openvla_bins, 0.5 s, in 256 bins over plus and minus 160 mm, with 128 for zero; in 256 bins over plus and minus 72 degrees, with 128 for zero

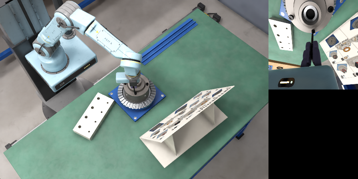R 1 -18 1451, 7 53 85, 100 -3 -6, 5. Base. Camera 1453, -4 -49 -87

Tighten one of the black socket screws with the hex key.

127 129 128 128 128 128 0 128 128 128
